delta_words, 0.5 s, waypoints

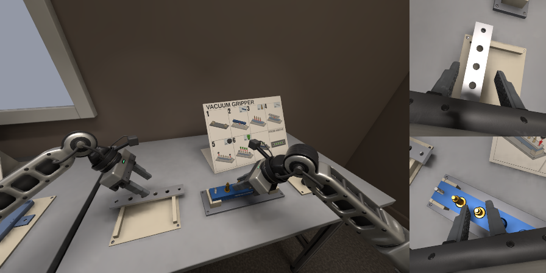R 115 366 318, -49 79 37, 60 0 80, 27. L -190 354 306, 53 84 13, 24 0 -97, 59. Base. Camera 435, 0 50 87, 100 0 0

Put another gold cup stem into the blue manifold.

R right 56 up 53 away 12 cw 8 L right 0
